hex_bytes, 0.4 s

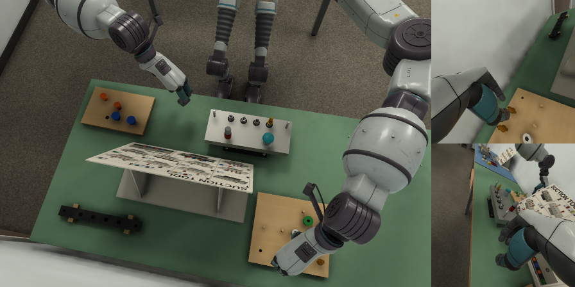R -157 872 515, 0 100 0, 73 0 -68, 32, tips 21 32 153, 34 84 155, 9 85 154. L 159 864 14, 0 100 0, 72 0 70, 11, tips 22 -36 153, 23 -80 155, 9 -54 93. Base. Camera 1772, -3 93 36, 100 3 0

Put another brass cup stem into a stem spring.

800800800800800800BA58008008008008008008008008007F07E28B4800800800E99800800800800800800800800800800800800
